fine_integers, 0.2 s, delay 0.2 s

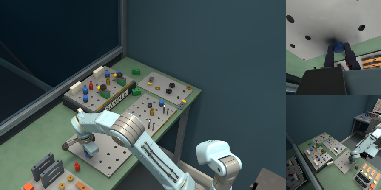R 584 39 905, -1 -1 -100, -98 22 0, 26. Base. Camera -138 662 2070, 42 -63 -66, -81 -59 4
58399,3878,90523,19542,-24473,41,2552,0,0,0

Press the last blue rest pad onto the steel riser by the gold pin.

57847,-4662,94846,21825,-22481,86,1585,1,3,0
